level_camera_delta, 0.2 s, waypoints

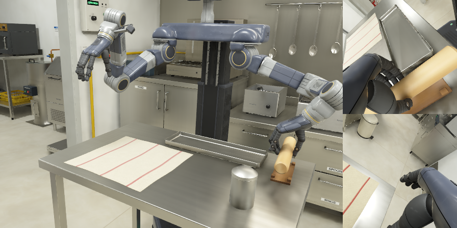R -265 165 1049, 0 100 0, -53 0 -85, 96, tips 15 -12 123, 21 106 124, 4 106 125, -13 107 122, -28 104 102. L 391 369 877, 0 100 1, 86 0 -52, 34, tips 17 -21 124, 20 -70 125, 4 -69 125, -12 -68 121, -27 -88 110. Base. Camera 448, 1 28 96, 100 -3 0

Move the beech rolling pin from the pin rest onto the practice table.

R500500500500500500500 L500498500500500500485t501458483i500524492m500513496r501506498l500500500 B500500500
